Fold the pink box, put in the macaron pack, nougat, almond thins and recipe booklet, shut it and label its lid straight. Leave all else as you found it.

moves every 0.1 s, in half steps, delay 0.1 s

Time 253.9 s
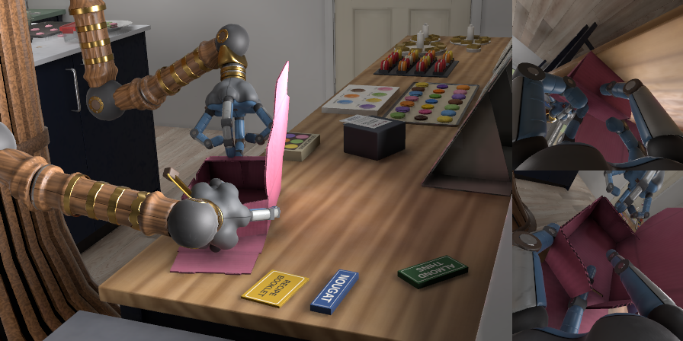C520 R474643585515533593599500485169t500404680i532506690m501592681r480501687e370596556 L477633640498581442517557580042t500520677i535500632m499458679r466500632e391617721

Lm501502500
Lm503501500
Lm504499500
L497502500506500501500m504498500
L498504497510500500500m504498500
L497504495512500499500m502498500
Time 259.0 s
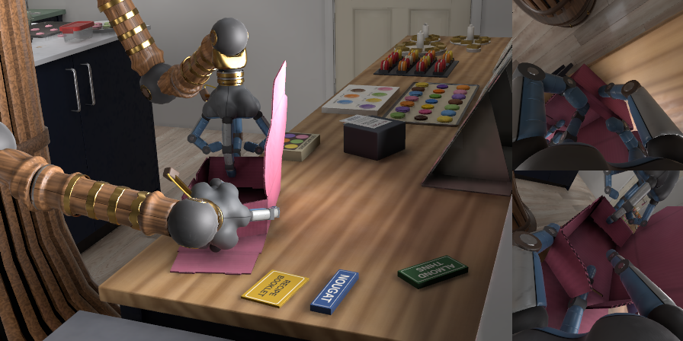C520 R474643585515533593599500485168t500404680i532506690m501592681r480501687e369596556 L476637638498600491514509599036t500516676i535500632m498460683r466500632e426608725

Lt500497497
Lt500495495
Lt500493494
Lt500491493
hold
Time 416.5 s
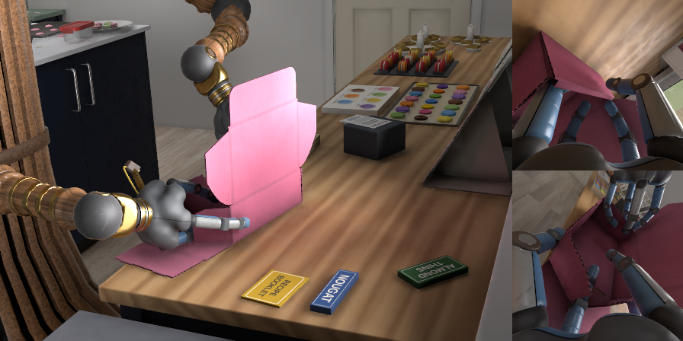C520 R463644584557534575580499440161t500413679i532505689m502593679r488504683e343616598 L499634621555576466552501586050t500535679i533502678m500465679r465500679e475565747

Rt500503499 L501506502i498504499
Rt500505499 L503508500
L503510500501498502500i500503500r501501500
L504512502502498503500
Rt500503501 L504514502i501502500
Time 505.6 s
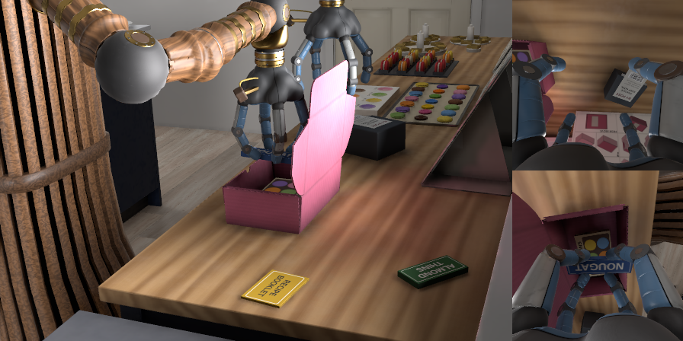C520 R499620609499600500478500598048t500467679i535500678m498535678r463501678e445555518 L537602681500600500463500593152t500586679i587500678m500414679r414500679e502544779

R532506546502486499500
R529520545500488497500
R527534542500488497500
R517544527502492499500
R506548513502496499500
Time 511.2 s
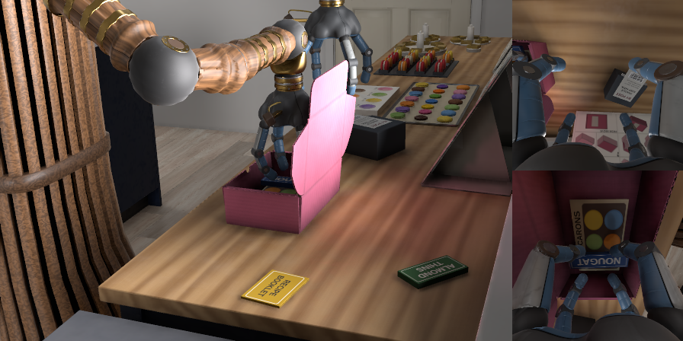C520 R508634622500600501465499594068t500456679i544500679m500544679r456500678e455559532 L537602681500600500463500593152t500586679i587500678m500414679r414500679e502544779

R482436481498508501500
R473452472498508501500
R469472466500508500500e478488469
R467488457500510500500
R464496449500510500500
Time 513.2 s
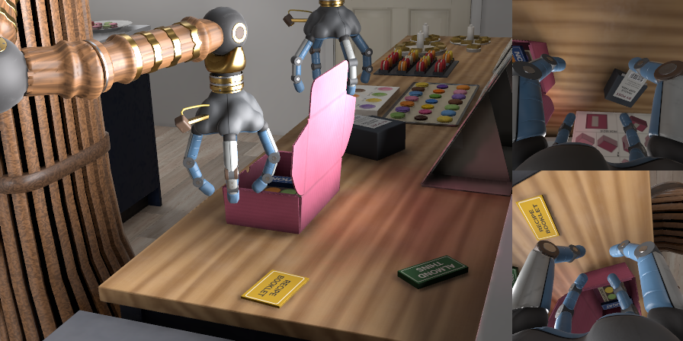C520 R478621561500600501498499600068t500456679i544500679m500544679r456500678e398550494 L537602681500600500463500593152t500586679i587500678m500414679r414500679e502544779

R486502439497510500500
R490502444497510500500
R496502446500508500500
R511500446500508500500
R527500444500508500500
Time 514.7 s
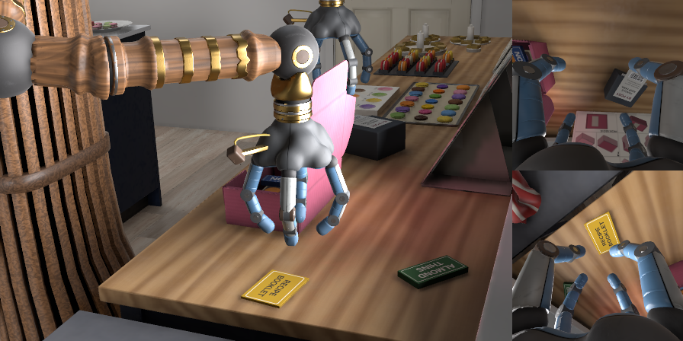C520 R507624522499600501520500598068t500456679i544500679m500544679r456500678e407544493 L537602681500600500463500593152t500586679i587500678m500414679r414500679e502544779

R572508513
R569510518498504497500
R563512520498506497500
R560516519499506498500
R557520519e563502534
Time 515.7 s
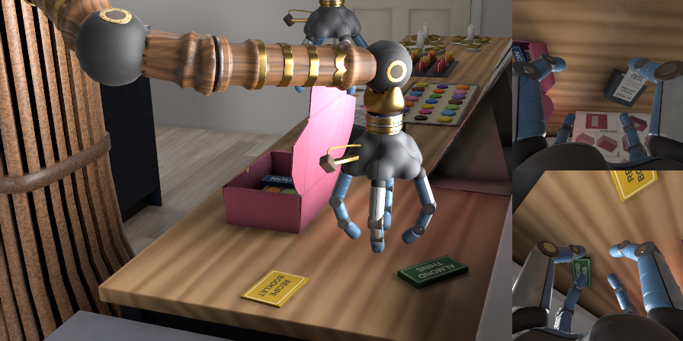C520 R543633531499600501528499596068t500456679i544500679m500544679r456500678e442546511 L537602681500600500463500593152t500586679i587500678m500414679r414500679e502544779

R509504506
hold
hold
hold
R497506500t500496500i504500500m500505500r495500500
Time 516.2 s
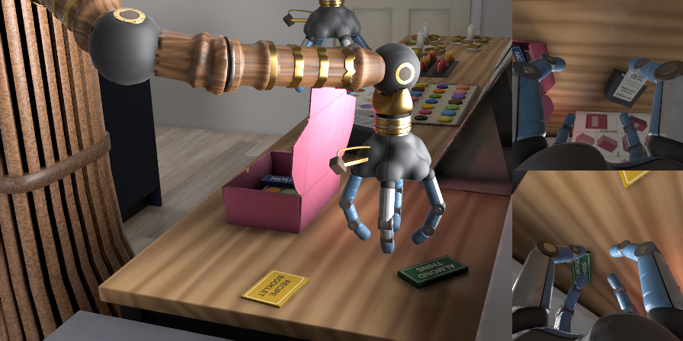C520 R546634533500600500529500596068t500456679i544500679m500544679r456500678e444546513 L537602681500600500463500593152t500586679i587500678m500414679r414500679e502544779

R497516500t500490500i510500500m500510500r490500500
R498524501t500485500i515500500m500515500r485500500
R498528501t500483500i518500500m500518500r482500500e510508515
R498530501t500488500
R498530504
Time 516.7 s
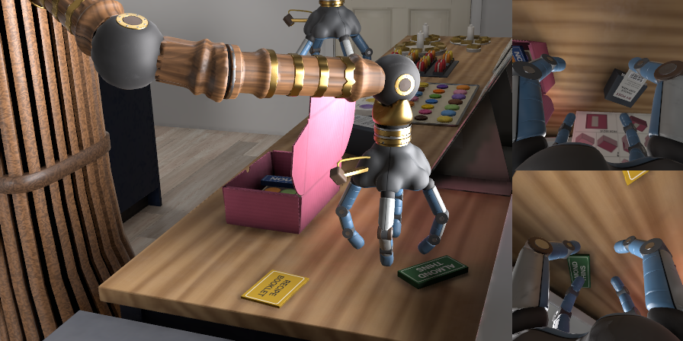C520 R546640533500600500528500596097t500441679i558500679m500558679r442500679e445548515 L537602681500600500463500593152t500586679i587500678m500414679r414500679e502544779

R498526504
R501516502t500499500
R500506500i501500500
hold
hold
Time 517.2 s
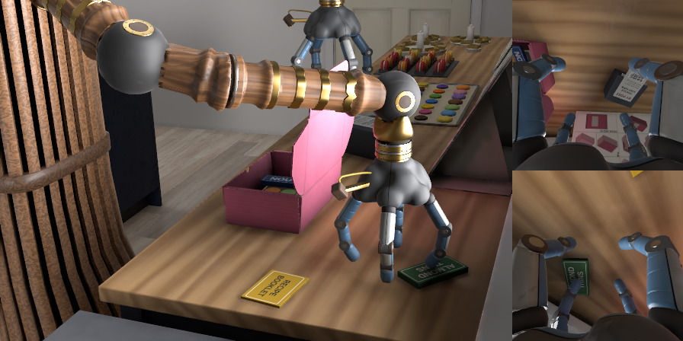C520 R547646534500600500528500596111t500435679i565500679m500565679r435500678e446551517 L537602681500600500463500593152t500586679i587500678m500414679r414500679e502544779

hold
R497502500
R498504501
R498506501
R497506500
R497498500
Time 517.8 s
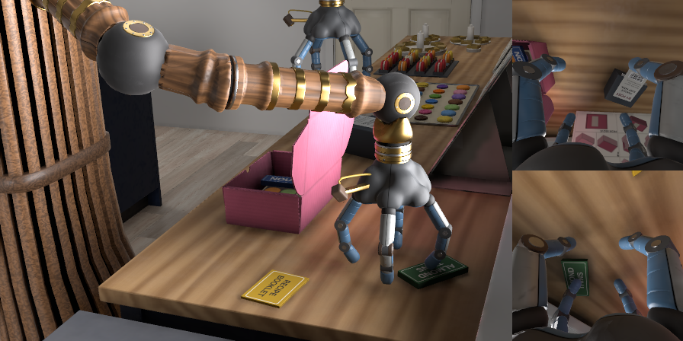C520 R547646534500600500529500596111t500434679i565500679m500565679r435500678e446551517 L537602681500600500463500593152t500586679i587500678m500414679r414500679e502544779

Rr498500501
R497498500
hold
hold
hold
hold
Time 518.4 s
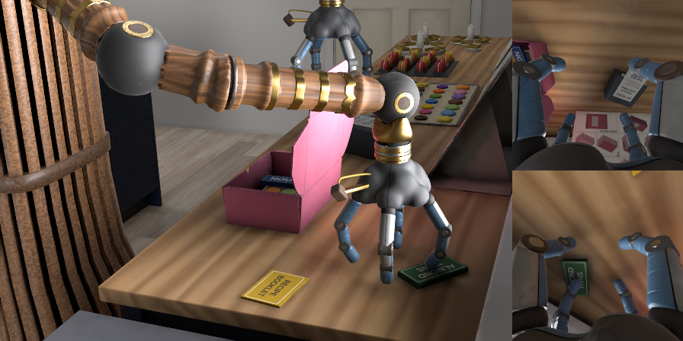C520 R547646534500600500528500596111t500434679i565500679m500565679r434500679e446551517 L537602681500600500463500593152t500586679i587500678m500414679r414500679e502544779

R497500500
hold
R497502500
hold
R491502501501500502500r500500501
R483502504
R480502507
R480502507r503500500
R486502505r504500500
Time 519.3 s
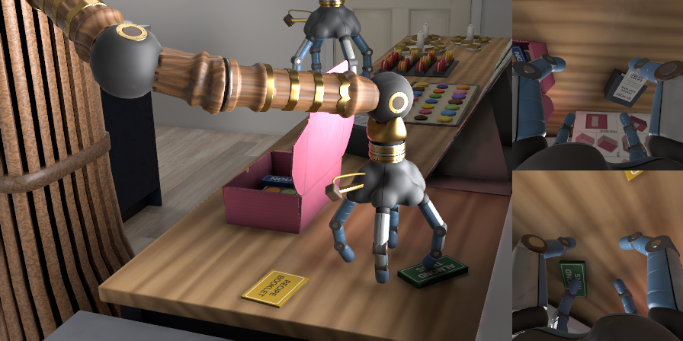C520 R545646535501600500529500596111t500434679i565500679m500565679r431500679e444552516 L537602681500600500463500593152t500586679i587500678m500414679r414500679e502544779

R492502503
Rr505500500
hold
R497498500500500500500t500502500i498500500m500498500
R497494495t500501500i499500500m500499500r502500500
R499492491501500502500t500505499i494500499m500494499r505500499
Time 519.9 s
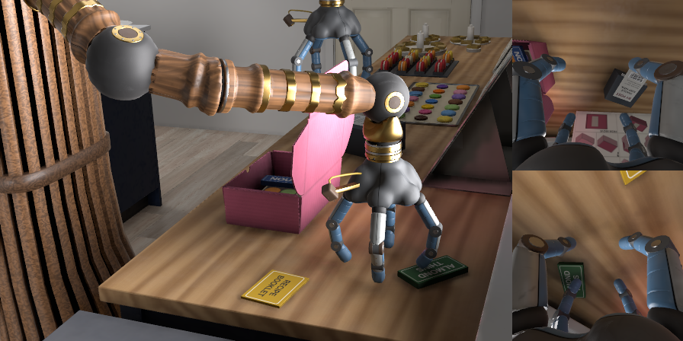C520 R543646535501600499529500596110t500435679i565500679m500565679r436500679e442552515 L537602681500600500463500593152t500586679i587500678m500414679r414500679e502544779

R500492483t500508499i489500498m500489498r510500498
R503494473501500502500t500501500i499500500m500499500r501500500
R505498462t500499501i502500501m500502501r499500501
R507500454500502500500
R505500455500502500500r499500500
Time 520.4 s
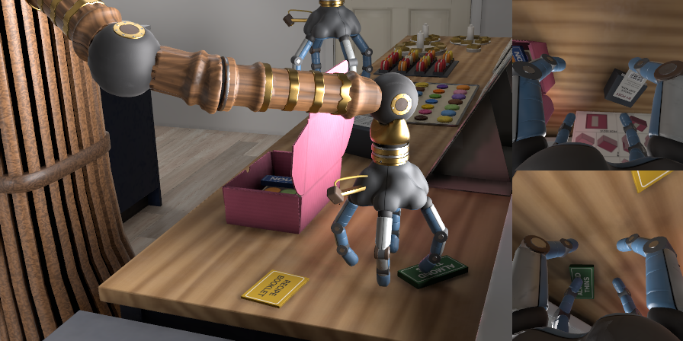C520 R545645527499600500529500596103t500438679i561500679m500561679r439500679e443551515 L537602681500600500463500593152t500586679i587500678m500414679r414500679e502544779

R505500462
R503502476
R500506486500502500500
R499512491
R498516497
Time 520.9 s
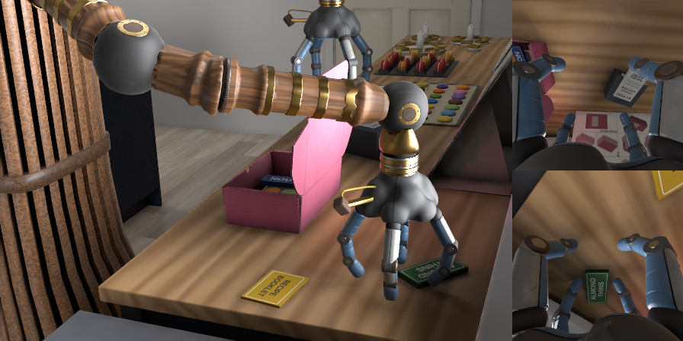C520 R546647520499600501530499595104t500438679i562500679m500562679r439500679e445551516 L537602681500600500463500593152t500586679i587500678m500414679r414500679e502544779

R497512500
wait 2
Rr499500500
hold
R498500501
hold
R498500501
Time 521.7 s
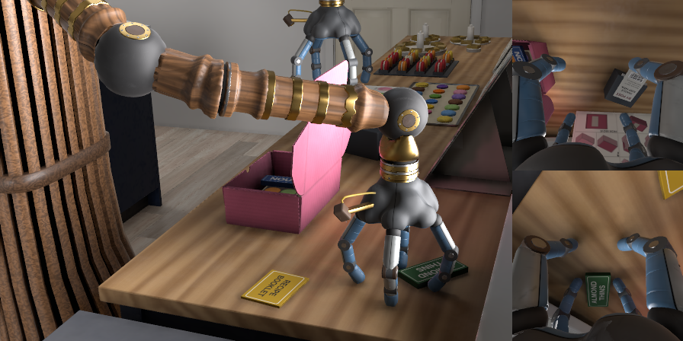C520 R546649519499600501530500595104t500438679i562500679m500562679r439500678e445552517 L537602681500600500463500593152t500586679i587500678m500414679r414500679e502544779

Rr498501501
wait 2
Rt500506500i495500500m500495500r504501501
Rt500511500i489500500m500489500r510501500
Rt500513500i488500500m500488500r512501500
Rt500513500i488500500m500488500r513500500
Rt500506500i495500500m500494500r511500500
Rt500504500i494500500m500500499r500500499
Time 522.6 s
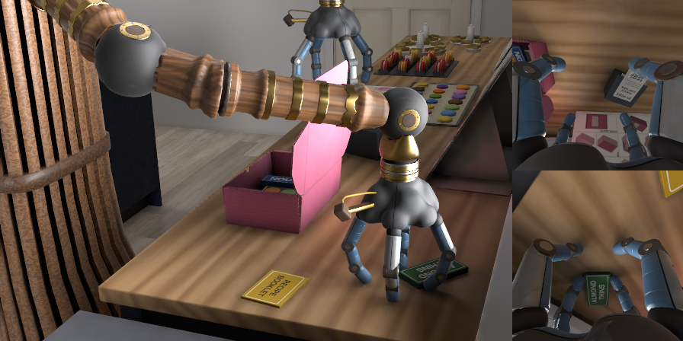C520 R547649520500600501530500595079t500452679i550500679m500550679r448500679e445552517 L537602681500600500463500593152t500586679i587500678m500414679r414500679e502544779

Rt500502499i497500499m499496499r504501499
Rt500505498i493500498m499491497r508501497
Rt500508497i490500496m499486496r513501496
hold
hold
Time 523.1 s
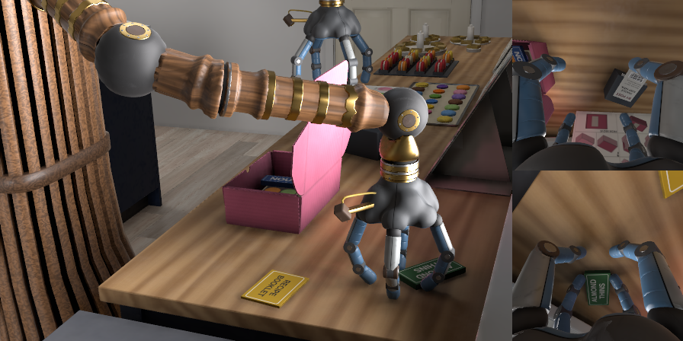C520 R547649520499600501530500595067t500460677i541500677m503546678r452498678e445552517 L537602681500600500463500593152t500586679i587500678m500414679r414500679e502544779

hold
Rr509504498
Rt500493503i508500504m496500502r502504502
Rm495500502r502505502
Rt500494502m494499502r502506502
Rm493497501r503506501
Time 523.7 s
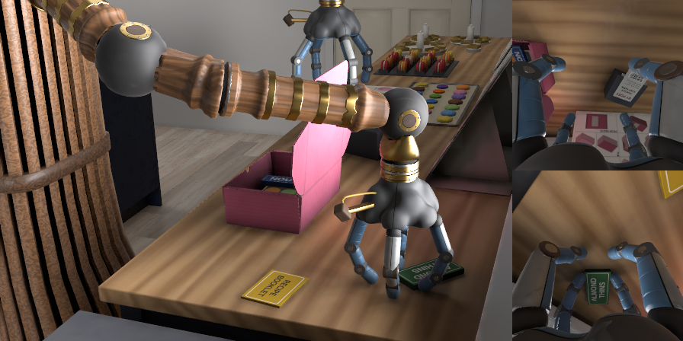C520 R546649519499600501530500595068t500458678i541500678m505546679r454496679e445552517 L537602681500600500463500593152t500586679i587500678m500414679r414500679e502544779

Rm492496500r504507500
Rm492495499
Rm491495498r505507499
R494504502m491494498r505508499
R487504502m491493497r505508498
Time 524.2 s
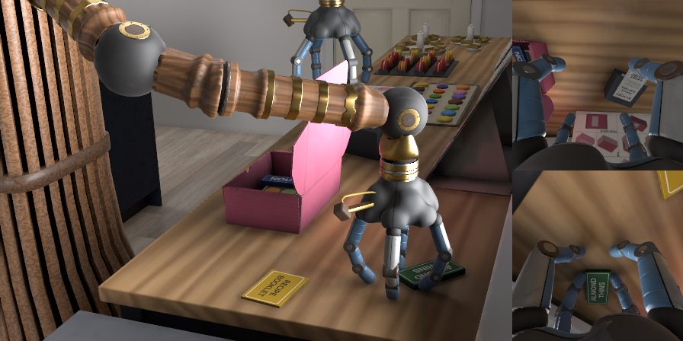C520 R546648519499600501530499595072t500456679i544500679m502548680r454497680e445552517 L537602681500600500463500593152t500586679i587500678m500414679r414500679e502544779

R478504503m492492497r506509498e493500493
R470504506m493491497r509509497
R465504505m493490497r511508497
R459504507r512508497
R457504508m493489496r513508496
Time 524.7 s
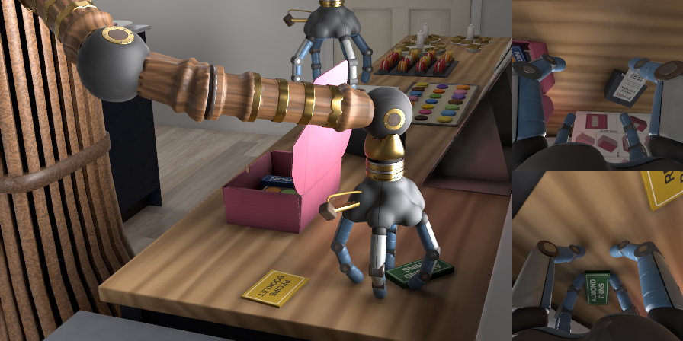C520 R540649521500600500530500595072t500456679i544500679m500548680r450499680e440552513 L537602681500600500463500593152t500586679i587500678m500414679r414500679e502544779

R461504508m494488496r514508496
R466504507m494487496r515508496
R472504505m493487496r516508496
R480504502m493486496r517509496
Rr517509495
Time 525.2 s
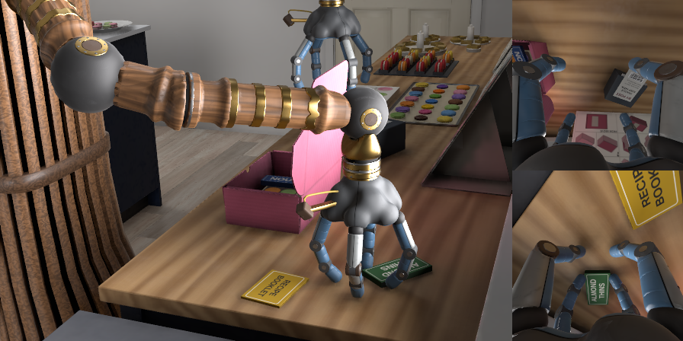C520 R532649523500600500530500595071t500456679i544500679m501547679r452499680e431555509 L537602681500600500463500593152t500586679i587500678m500414679r414500679e502544779

Rm492485495r518509495
Rm491484495
Rr519509494
R497498500500500500500m490483495
Rm490483494r520510494
Rm489482494
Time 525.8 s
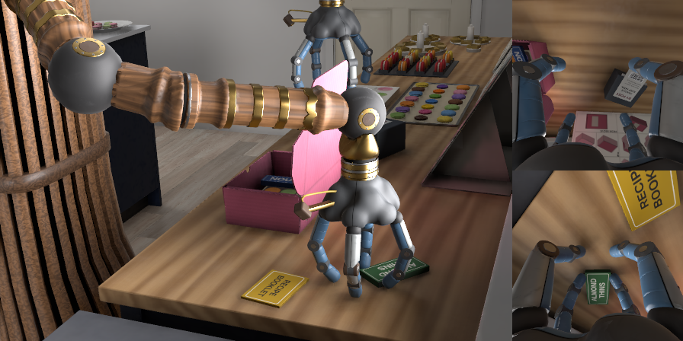C520 R532649523501600500530500595071t500456679i544500679m502547679r454498680e430555508 L537602681500600500463500593152t500586679i587500678m500414679r414500679e502544779

Rr519511493
Rt500499500i501500500m488482494
Rt500494500i506500500m487488494r513512494
Rt500488500i512500500m487494495r506512495
Rt500484500i516500500m487502496r498513496
Rt500487500i514500500m488505496r495512496
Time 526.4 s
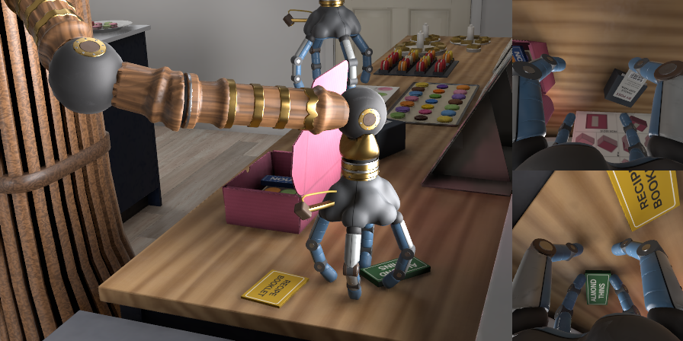C520 R532649523500600500530500595083t500448679i551500679m500550678r452500679e430555508 L537602681500600500463500593152t500586679i587500678m500414679r414500679e502544779

Rm490504497r495510497
Rm493503498r496506498
Rm494502499r497506499
Rm496501500r498501500
Rm498500501r498499501
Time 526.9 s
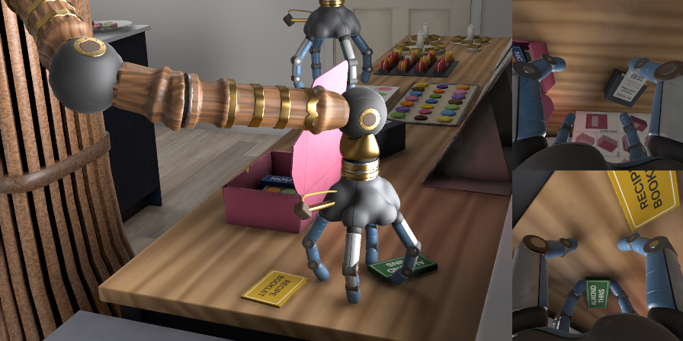C520 R532649523500600500530500595103t500438679i562500679m490560676r440509676e430555508 L537602681500600500463500593152t500586679i587500678m500414679r414500679e502544779

R496498498501500502500m500500501r499497501
R500496500m502500502r499497502
R510496503m508501502r499495502
R519498509500498500500m510501502r499494502
R526500513m508501501
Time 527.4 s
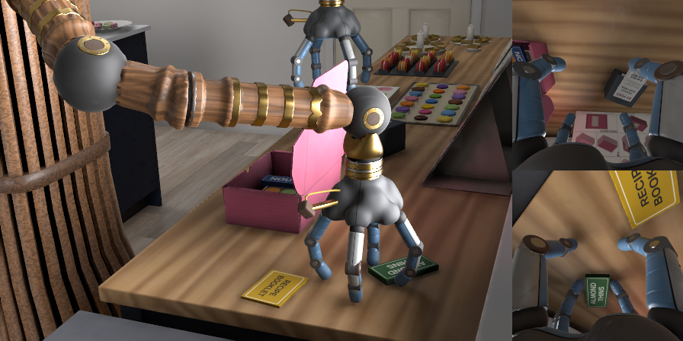C520 R533648523499600501530499595105t500438679i563500679m494562679r437504679e432555509 L537602681500600500463500593152t500586679i587500678m500414679r414500679e502544779

R532498514r500497500
R536496516
R534496517
R530498518499498498500
R524498517
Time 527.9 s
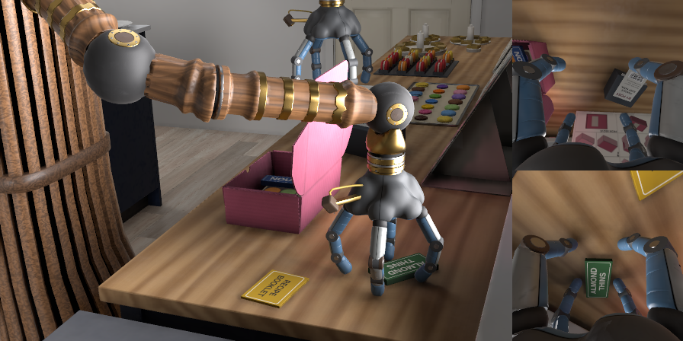C520 R543648528499600501529499596105t500438679i563500679m500562679r437500679e441554515 L537602681500600500463500593152t500586679i587500678m500414679r414500679e502544779

R518496515
R509498506500500500500
R501502502
hold
hold
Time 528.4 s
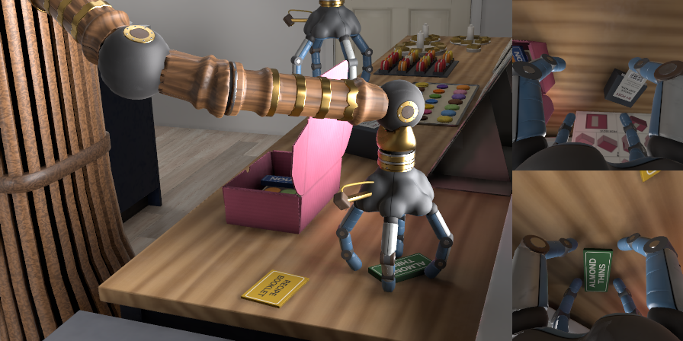C520 R547648530499600501528499596105t500438679i563500679m500562679r437500679e446553519 L537602681500600500463500593152t500586679i587500678m500414679r414500679e502544779

hold
hold
hold
R507498503499502498500
R517498507499504498500
R520498511499506498500
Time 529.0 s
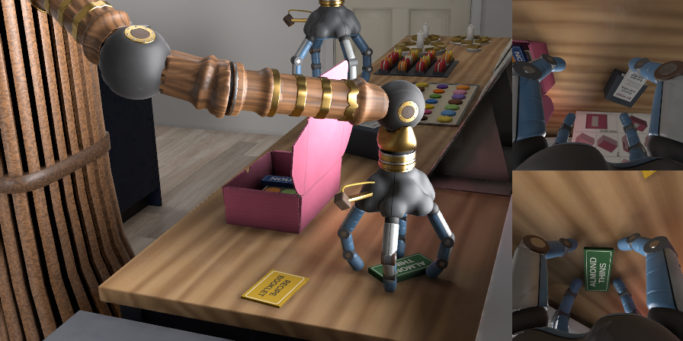C520 R548648530500600500529500596105t500438679i563500679m500562679r437500679e446553519 L537602681500600500463500593152t500586679i587500678m500414679r414500679e502544779

R517498510499506498500
R508498504
hold
hold
hold
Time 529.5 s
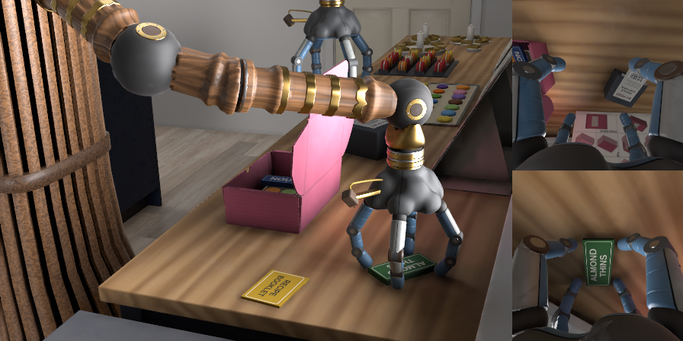C520 R552648532500600500532500595105t500438679i563500679m500562679r437500679e450553522 L537602681500600500463500593152t500586679i587500678m500414679r414500679e502544779

hold
Rt500505500i495500500m500495500r505500500
hold
Rt500505500i495500500m500495500r505500500
Rt500505500i495500500m500494500r505500500
Rt500505500i495500500m500494500r505500500
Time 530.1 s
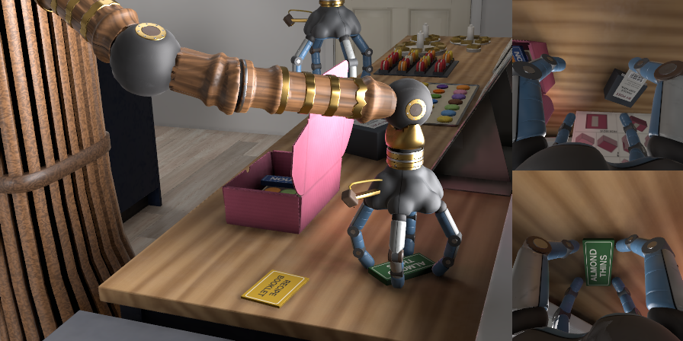C520 R552648532500600500532500595096t500442679i558500679m500558679r442500679e450553522 L537602681500600500463500593152t500586679i587500678m500414679r414500679e502544779

Rt500505500i494500500m500494500r505500500
Rt500505500i494500500m500494500r505500500
Rt500505500i494500500m500494500r505500500
Rt500505500i494500500m500494500r505500500
Rt500501499i497500499m500497499r502500499
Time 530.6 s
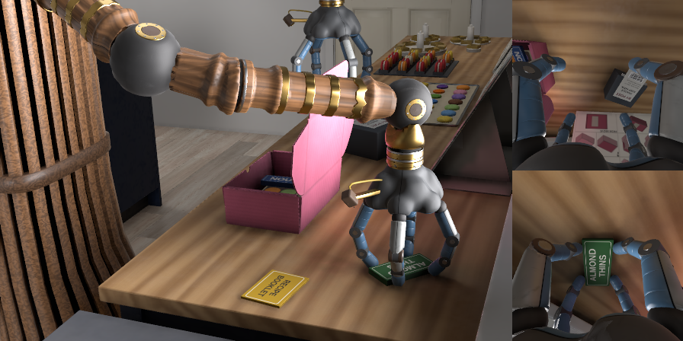C520 R551648532500600500532500595082t500449679i551500679m500551679r448500679e450553522 L537602681500600500463500593152t500586679i587500678m500414679r414500679e502544779

Rt500504499i493500498m500493498r506500498
R497500500t500507497i489499496m499489496r511500496
R497500500t500509497i488499496m499488496r512501496
R497500500
Ri490497497r509503498
R497500500m498490497
hold
hold
hold
Ri490495497m497490497r509504498
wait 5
Ri490494497m496490497r509505498
hold
hold
R494492499
R493484500
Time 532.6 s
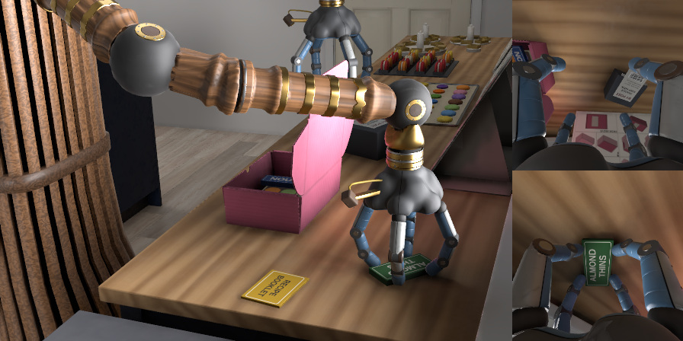C520 R551649532500600500533500595076t500451678i548501678m501547678r452499678e450553522 L537602681500600500463500593152t500586679i587500678m500414679r414500679e502544779

R493480500
R490478500i490493497m495490497
R482476495500502500500
R473476490500506500500
R461470483501508502500
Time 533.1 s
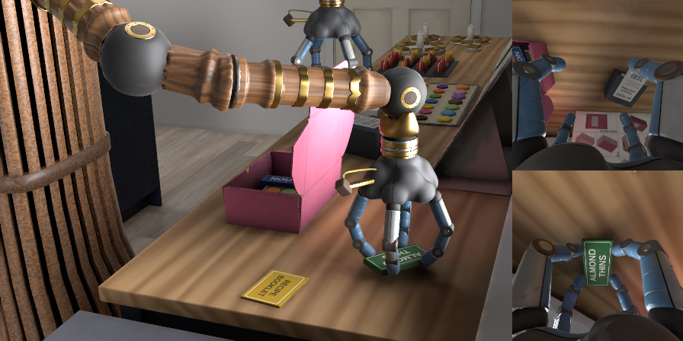C520 R548643531500600499534500594077t500451678i548500678m501547678r452499678e447552518 L537602681500600500463500593152t500586679i587500678m500414679r414500679e502544779

R453462479501508502500
R446462479500510500500
R441464483502512499500e452494463
R437468483503512500500
R435470484501512502500m494490497r509506498
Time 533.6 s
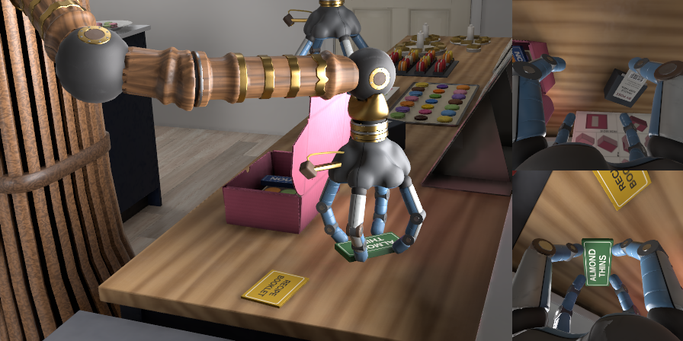C520 R535633526501600500543500590076t500451678i548500678m501547678r452499678e433551508 L537602681500600500463500593152t500586679i587500678m500414679r414500679e502544779

R429478486501510502500
R423484488501510502500
R418484491502512503500e437506476
R419482496501510502500
R421484499501510502500
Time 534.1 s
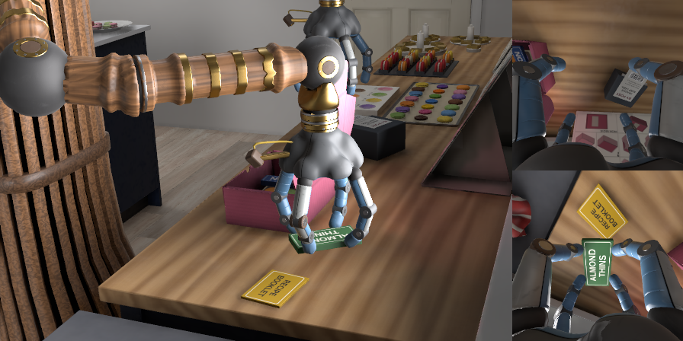C520 R514628523501600500552500585076t500451678i548500678m501547678r452499678e414553499 L537602681500600500463500593152t500586679i587500678m500414679r414500679e502544779

R423484502501512502500
R425486508501512502500
R428488516501512504500m493490497r509506497e449506494
R429490531501514504500
R428490543501516502500
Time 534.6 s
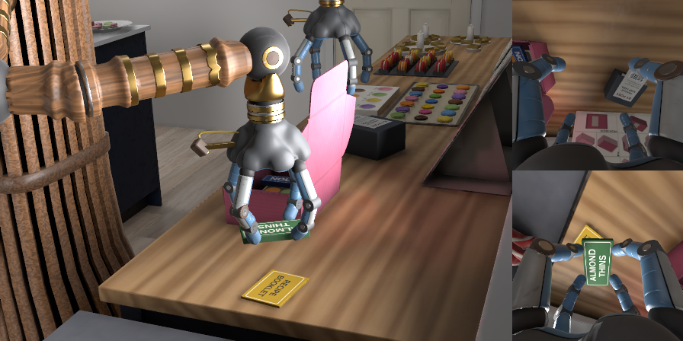C520 R494624526501600500562500578076t500451678i548500678m501547678r452499678e395556496 L537602681500600500463500593152t500586679i587500678m500414679r414500679e502544779

R430490554501516502500
R437486559501514502500e470516506
R447488564501514502500
R460490562501516502500e497516510
R479492561502516503500e524490496
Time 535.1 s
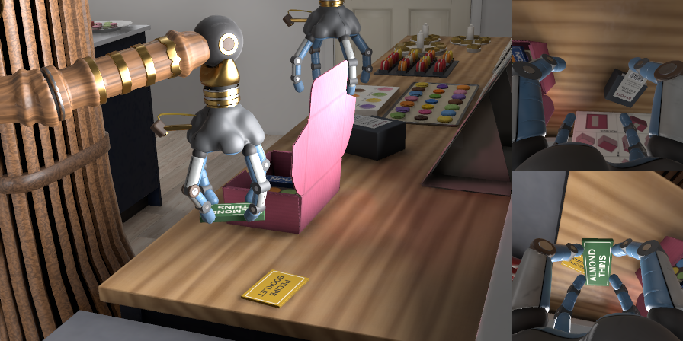C520 R477621541501600500573499568076t500451678i548500678m501547678r452499678e382561498 L537602681500600500463500593152t500586679i587500678m500414679r414500679e502544779

R498494560501514502500e543482492
R509496562501514502500
R511498568501514502500e557500509
R511500575501514502500e566486503
R512500580500514500500
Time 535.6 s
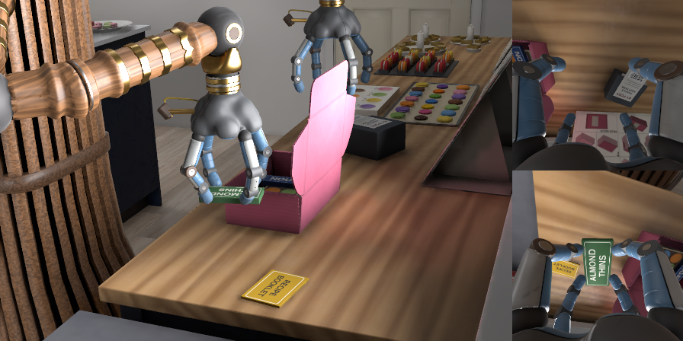C520 R478620559500600500582500557076t500451678i548500678m501547678r452499678e392561498 L537602681500600500463500593152t500586679i587500678m500414679r414500679e502544779

R515498580502514499500e568512521
R516496579502514499500e577490512
R518496575502512499500
R526496575502510499500e573510534
R533500575502510499500e586492532
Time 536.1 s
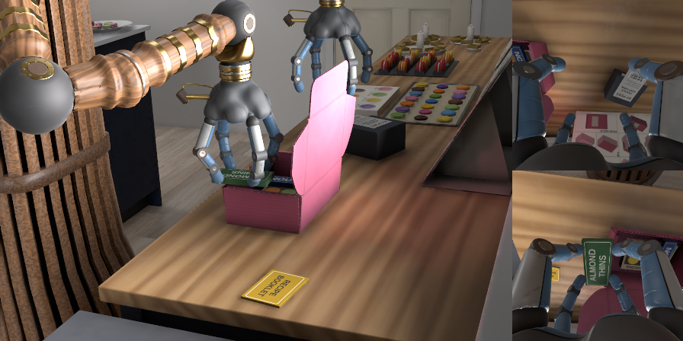C520 R483620581500600500589500545076t500451678i548500678m501547678r452499678e412560503 L537602681500600500463500593152t500586679i587500678m500414679r414500679e502544779

R538504576500508500500e593478532
R545508574500506500500
R546510565502506499500e569508549
R538514551502508499500
R530520535502508499500
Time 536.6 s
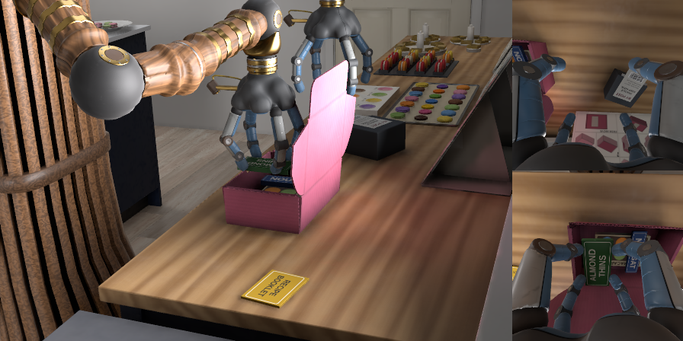C520 R496622601499600499593501538076t500451678i548500678m501547678r452499678e436559515 L537602681500600500463500593152t500586679i587500678m500414679r414500679e502544779

R519536521
R510550510
R502550503
R500542500
R499522498
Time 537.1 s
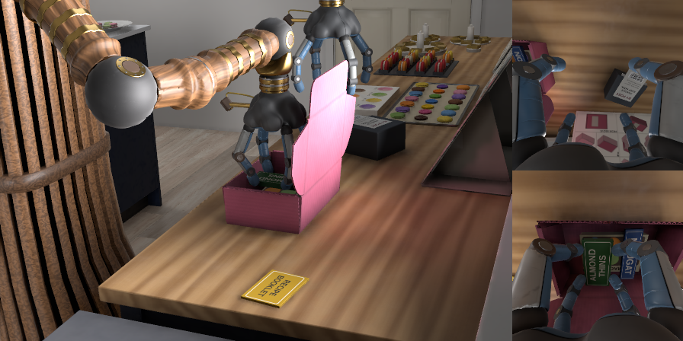C520 R500634606499600500594501535076t500451678i548500678m501547678r452499678e439565521 L537602681500600500463500593152t500586679i587500678m500414679r414500679e502544779

hold
hold
hold
R497500500
R497504500e502496499
R496508498
